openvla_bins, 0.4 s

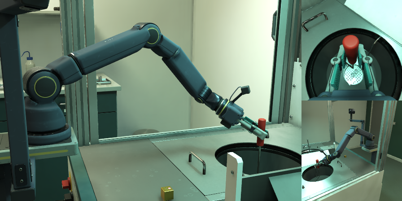R 360 105 1069, 81 56 -19, -36 21 -91, 22. Camera 425, 0 -98 -22

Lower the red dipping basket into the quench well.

128 128 128 128 128 128 159
